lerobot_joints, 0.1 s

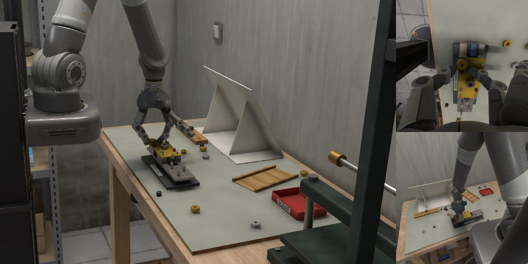R joints -43 21 -12 138 7 25 6, 360 192 106, 0 1 -100, 99 13 0, 26, tips 0 -25 176, 30 123 159, 0 24 178, -30 124 157. Torso joints 883. Base. Camera 54 -1498 707, 25 91 -32, 97 -25 3
{"j1.pos": -43.5, "j2.pos": 21.4, "j3.pos": -11.9, "j4.pos": 137.8, "j5.pos": 6.9, "j6.pos": 24.8, "j7.pos": 6.1, "grip.pos": 17, "thumb_x.pos": 0.0, "thumb_y.pos": -25.5, "thumb_z.pos": 176.2, "index_x.pos": 30.3, "index_y.pos": 122.8, "index_z.pos": 158.8, "middle_x.pos": 0.0, "middle_y.pos": 23.7, "middle_z.pos": 177.9, "ring_x.pos": -30.3, "ring_y.pos": 124.4, "ring_z.pos": 157.2, "t1.pos": 882.7, "forward.pos": 0.0, "left.pos": 0.0, "turn_left.pos": 0.0}

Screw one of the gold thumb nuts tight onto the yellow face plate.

{"j1.pos": -43.2, "j2.pos": 21.9, "j3.pos": -11.9, "j4.pos": 137.0, "j5.pos": 6.7, "j6.pos": 25.2, "j7.pos": 5.9, "grip.pos": 17, "thumb_x.pos": 0.0, "thumb_y.pos": -25.3, "thumb_z.pos": 176.2, "index_x.pos": 30.3, "index_y.pos": 125.0, "index_z.pos": 157.2, "middle_x.pos": 0.0, "middle_y.pos": 24.2, "middle_z.pos": 178.5, "ring_x.pos": -30.3, "ring_y.pos": 124.9, "ring_z.pos": 157.3, "t1.pos": 882.7, "forward.pos": 0.0, "left.pos": 0.0, "turn_left.pos": 0.0}
